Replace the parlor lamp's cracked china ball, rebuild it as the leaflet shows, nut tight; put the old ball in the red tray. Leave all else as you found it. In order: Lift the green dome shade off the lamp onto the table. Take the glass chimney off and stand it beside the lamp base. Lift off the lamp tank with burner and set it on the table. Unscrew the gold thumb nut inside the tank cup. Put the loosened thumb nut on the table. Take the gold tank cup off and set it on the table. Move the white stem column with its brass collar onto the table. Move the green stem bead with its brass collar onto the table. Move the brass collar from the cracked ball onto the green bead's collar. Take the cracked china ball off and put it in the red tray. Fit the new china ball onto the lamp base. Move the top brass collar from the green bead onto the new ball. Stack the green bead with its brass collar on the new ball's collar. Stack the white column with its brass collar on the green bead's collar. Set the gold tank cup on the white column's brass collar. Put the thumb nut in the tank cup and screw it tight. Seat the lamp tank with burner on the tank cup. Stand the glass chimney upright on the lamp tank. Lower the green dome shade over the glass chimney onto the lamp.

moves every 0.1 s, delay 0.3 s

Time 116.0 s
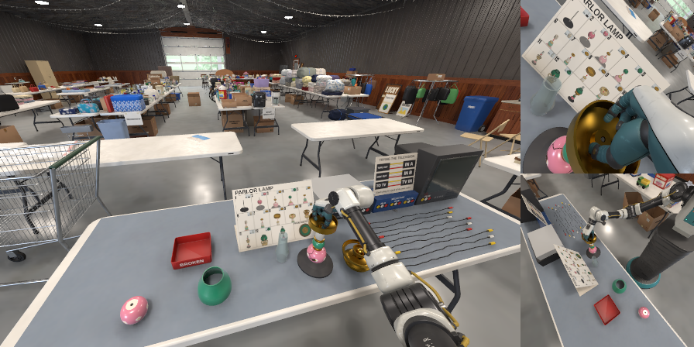C528 R562639406497600506453493588025t520517625i515571625m507543574r490540566l479539560e577610305

R473497486501500500500
R475498500510499505500t501499500
R493498513512499507500
R515498519508500505500
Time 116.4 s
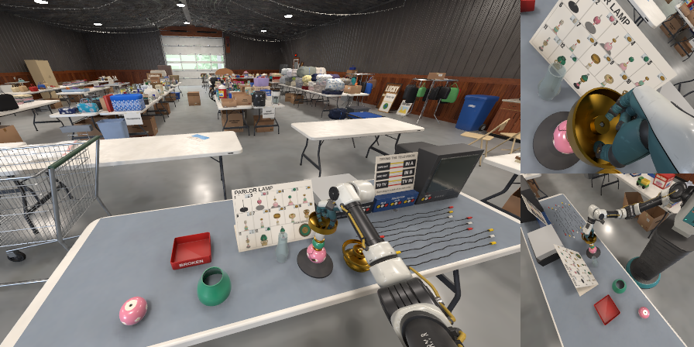C529 R565639401503600495453506588020t514524624i514573626m507544574r490540566l479539560e576608305

R526498512499500500500
R524499497490500494500
R506499485488500493500t496506499
R484497479t499502500
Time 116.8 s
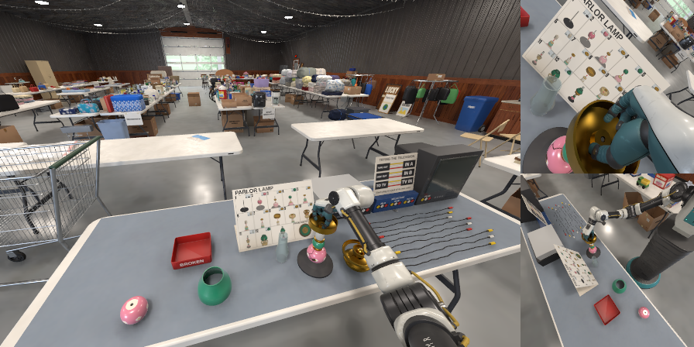C528 R562639406497600506452494588025t520517625i515571626m507543574r490540566l479539560e577610305

R473497486501500500500
R475498500510500506500
R492498513512500507500
R515498518
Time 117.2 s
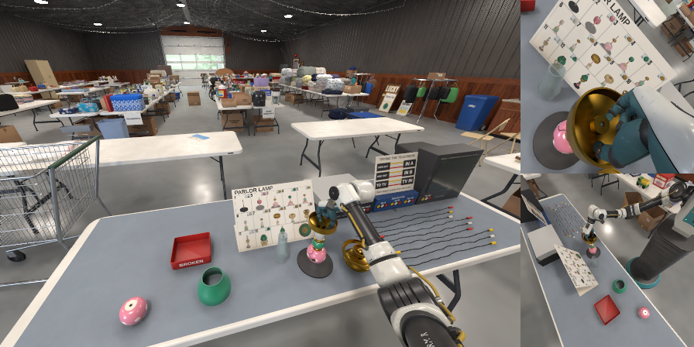C529 R563639400503600495453506588021t514523624i514574626m507544574r490540566l479539560e576608305

R525498511499500499500
R524499497491500494500
R506499485488500493500t496505499
R484497479t500501500
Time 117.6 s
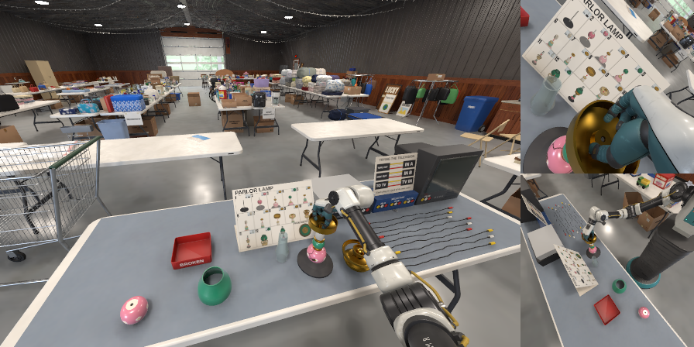C528 R561639405497600505452494588023t520519625i515571626m507544574r490540566l479539560e577610305

R473497486501500500500
R475498500510499506500
R493498513512499507500
R515498519508500505500
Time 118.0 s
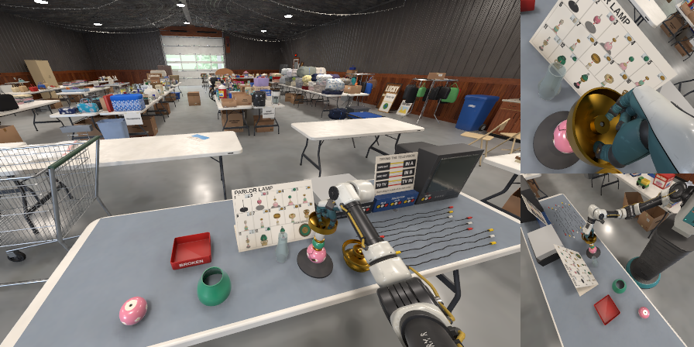C529 R563639400504600494453507588021t514523624i514575626m507544574r490540566l479539560e575608305

R525498512499500500500
R524499497491500494500t494505499
R506499485488500493500t495506499
R484498479t499502500
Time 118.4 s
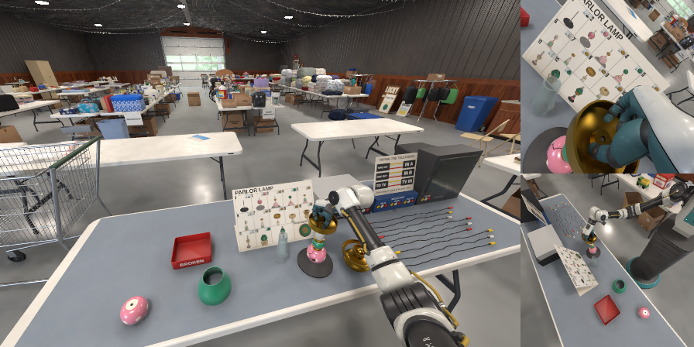C528 R562639406497600505452494588025t520517625i515571626m507544574r490540566l479539560e577610305

R473497486501500500500t501500500
R475498500510499505500
R493497513512500507500
R515498519508500505500
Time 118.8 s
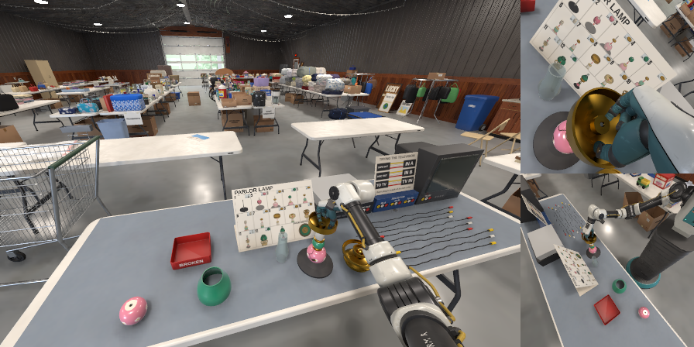C529 R563639400503600494453506588020t514524624i514574626m507544574r490540566l479539560e576608305

R520499512501500501500
R509500498496500497500t497505499
R496501489494500496500t499505499
R494499490
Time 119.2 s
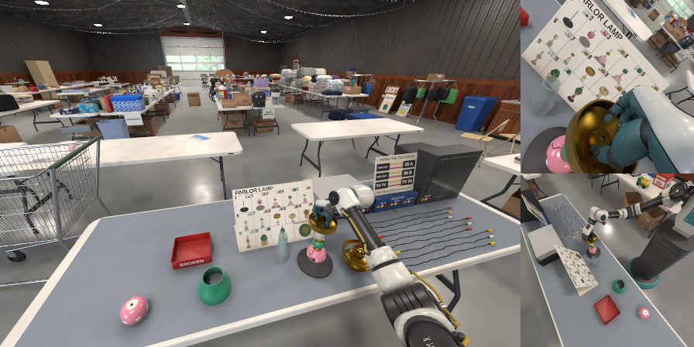C528 R561639405497600506452494588024t518518625i515571626m507544574r490540566l479539560e577610305

Rt500501500
hold
R500498498
Rt500504500i500495500
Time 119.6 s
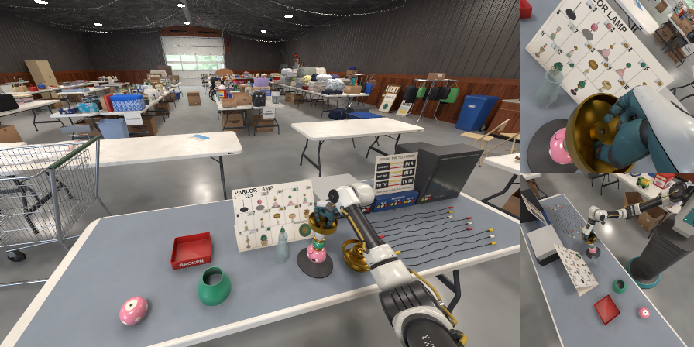C528 R563640403500600500452500588019t515523624i515571625m507544574r490540566l479539560e576609305

hold
Rt500504500i500494500
Rt500501500i500498499
Rt501505499i501494498m500500499r500500499l500500499
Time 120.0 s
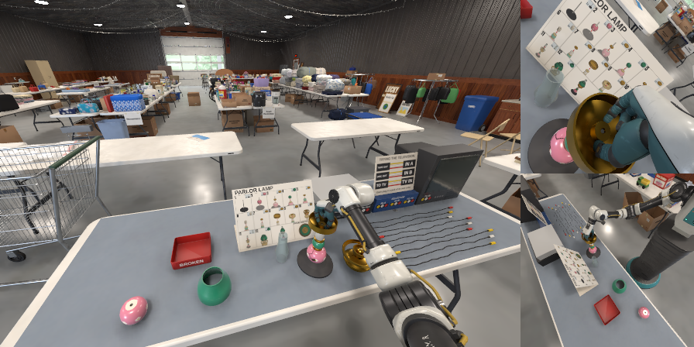C528 R563640403500600500452500588016t515525624i515568626m507544574r490540566l479539560e576609305

Rt501509498i501490497m500500497r500500497l500500497
Ri501491498l501500497
Rt501510498i501491498m500500497r500500497
Rm500500497r500500497l501501497
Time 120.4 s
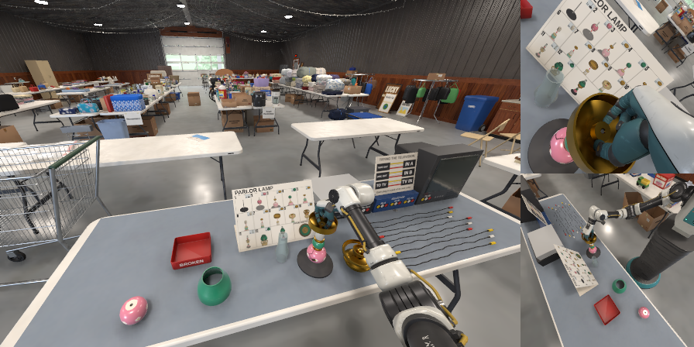C528 R563640403500600500452500588014t515526624i515566625m507544573r490540565l479539559e576609305

Ri502491498m500500497
Ri502490498m500500497r500500497l500500498
Rt501510497m500500497r500501497l500500498
R499496499t501511497i501489497m500500497l500500498
R499494498m500500497r500501498l500501498
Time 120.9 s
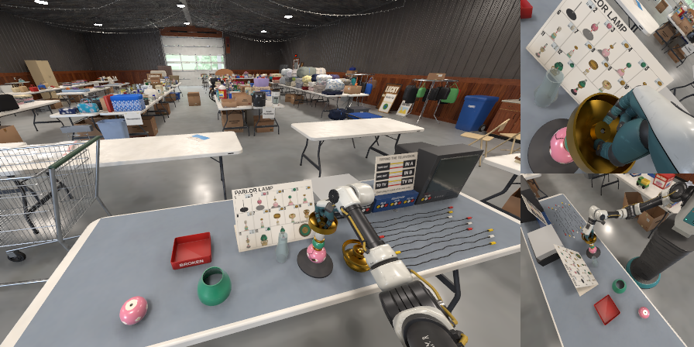C528 R563640403500600500452500588013t515526624i515566625m507544569r490540561l479540555e576609305

R499493498r500501498
Rm500501498l500501499
Rt501512497i502489497r499501499l500501499
Ri502488497r499501499
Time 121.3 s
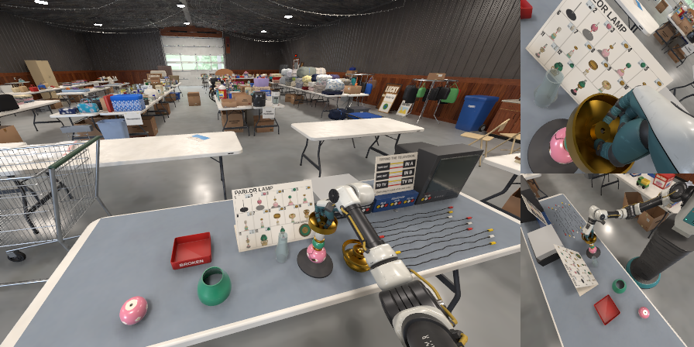C528 R563639403500600500452500588013t515527624i515566625m507544565r490541558l479540553e576609305

Rl500501499
hold
Rr500501500
hold
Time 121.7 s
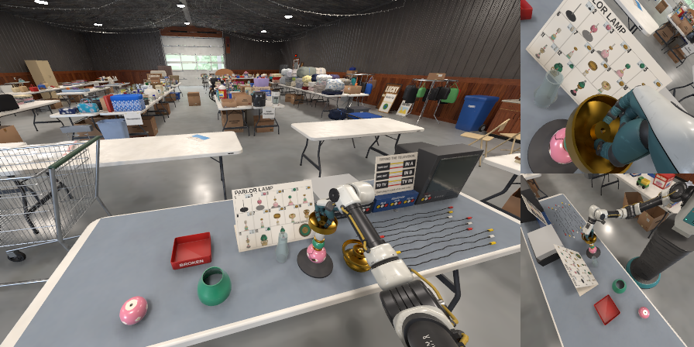C528 R563638403500600500452500588014t515527624i515566625m507545563r490542556l478541551e577609305

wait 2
R500487498
R499475498
R498461497
R494455494
R485461487500502500500
